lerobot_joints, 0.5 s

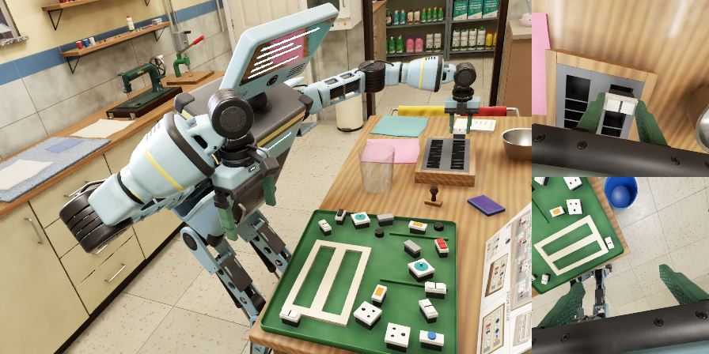R joints 161 68 -94 112 -61 115 -130, 380 -359 337, 0 0 -100, 0 -100 0, 110. L joints 131 66 -109 52 98 -86 -94, 514 661 94, -1 1 -100, 98 20 -1, 44. Torso joints 371. Base. Camera 828 -805 757, -58 66 -48, 79 59 -16
{"right_j1.pos": 161.4, "right_j2.pos": 68.1, "right_j3.pos": -94.3, "right_j4.pos": 111.9, "right_j5.pos": -60.9, "right_j6.pos": 115.4, "right_j7.pos": -130.1, "right_grip.pos": 100, "left_j1.pos": 130.6, "left_j2.pos": 66.4, "left_j3.pos": -109.3, "left_j4.pos": 51.6, "left_j5.pos": 98.3, "left_j6.pos": -85.7, "left_j7.pos": -94.1, "left_grip.pos": 40, "t1.pos": 370.6, "forward.pos": 0.0, "left.pos": 0.0, "turn_left.pos": 0.0}

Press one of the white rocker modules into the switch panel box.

{"right_j1.pos": 161.4, "right_j2.pos": 68.1, "right_j3.pos": -94.3, "right_j4.pos": 111.9, "right_j5.pos": -60.9, "right_j6.pos": 115.4, "right_j7.pos": -130.1, "right_grip.pos": 100, "left_j1.pos": 129.1, "left_j2.pos": 66.1, "left_j3.pos": -109.1, "left_j4.pos": 50.7, "left_j5.pos": 98.7, "left_j6.pos": -84.6, "left_j7.pos": -94.2, "left_grip.pos": 31, "t1.pos": 370.6, "forward.pos": -0.1, "left.pos": 0.0, "turn_left.pos": 0.0}
